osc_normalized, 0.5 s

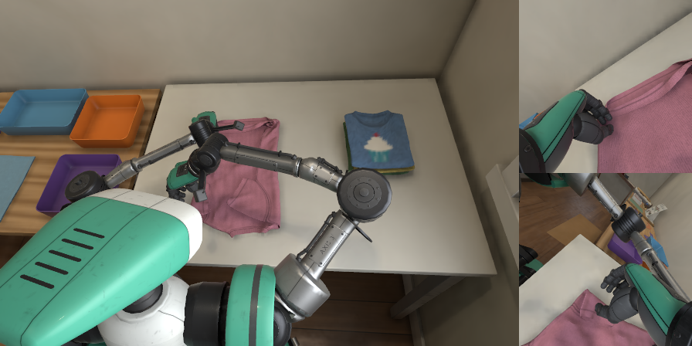R 420 10 873, -1 0 -100, 1 100 0, 30, tips 15 25 125, 21 69 125, 4 69 125, -12 69 122, -28 71 109. L 703 -5 799, 19 5 -98, -95 -24 -20, 6, tips 15 -37 124, 21 -57 126, 4 -57 126, -13 -58 122, -27 -60 109. Base. Camera 8 -277 1642, 54 11 -84, 7 -99 -9

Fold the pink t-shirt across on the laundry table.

[0.000, 0.000, 0.000, 0.000, 0.000, 0.000, 0.38, 0.000, 0.000, 0.000, 0.000, 0.000, 0.000, 0.000, 0.000, 0.000, 0.000, 0.000, 0.000, 0.000, 0.000, 0.000, 0.008, 0.002, -0.025, 0.000, 0.000, 0.000, 0.86, 0.000, 0.000, 0.000, 0.000, 0.000, 0.000, 0.000, 0.000, 0.000, 0.000, 0.000, 0.000, 0.000, 0.000, 0.000, 0.000, 0.000, 0.000]
